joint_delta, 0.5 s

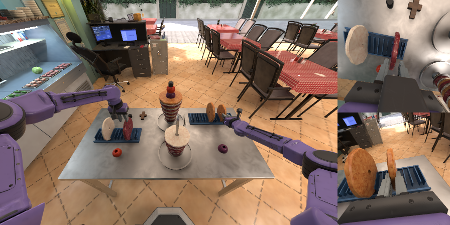R joints 78 55 68 70 -27 17 120, 722 -424 103, 91 1 -42, 1 -100 0, 15. L joints 121 35 38 80 -39 -72 48, 602 282 195, 8 0 -100, 1 -100 0, 29. Torso joints 782. Base. Head 0 45. Camera 132 0 721, 71 0 -70, 0 -100 0

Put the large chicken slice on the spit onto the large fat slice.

R628547400592604508416486 L501501499502499501500500 B500500500
